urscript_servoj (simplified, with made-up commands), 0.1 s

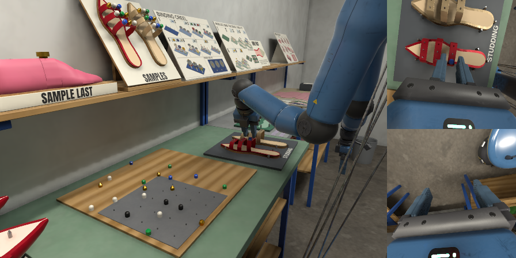R joints 86 0 70 0 -70 -86, 102 -539 679, 0 0 -100, 0 100 0, 94. L joints -31 10 97 25 -89 126, 439 -107 920, 2 -50 -87, -100 -4 0, 25. Torso joints 745. Base. Camera 82 894 1243, 51 -81 -28, -85 -53 0
right: servoj([1.5042, 0.0020, 1.2205, -0.0001, -1.2227, -1.5039])
right: rq_move(0)
left: servoj([-0.5361, 0.1711, 1.6920, 0.4324, -1.5609, 2.2064])
left: rq_move(187)
set_torso([0.745])
set_base([0.000, 0.000, 0.0000])

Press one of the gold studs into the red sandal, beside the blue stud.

right: servoj([1.5043, 0.0001, 1.2239, 0.0000, -1.2236, -1.5041])
left: servoj([-0.4642, 0.1345, 1.7621, 0.4272, -1.6035, 2.2016])
